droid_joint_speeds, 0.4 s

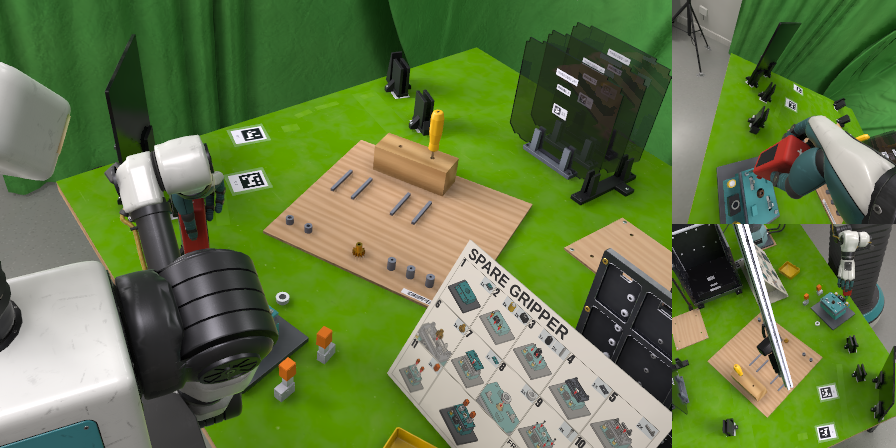R joints 21 0 109 -11 -95 13, 503 -263 277, -1 0 -100, 95 -30 -1, 36, tips 14 22 124, 21 72 126, 4 74 126, -12 62 121, -28 67 109. Torso joints 457. Base. Camera -435 -99 1088, 69 -31 -66, -39 -92 3

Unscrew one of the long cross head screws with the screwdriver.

[-0.01, 0.01, -0.01, 0.01, 0.03, 0.01, 0.78, 0.000, 0.000, 0.000, 0.000, 0.000, 0.000, 0.000, 0.000, 0.000, 0.000, 0.000, 0.000, 0.000, 0.000, 0.000, 0.000, 0.000, 0.000, 0.000]
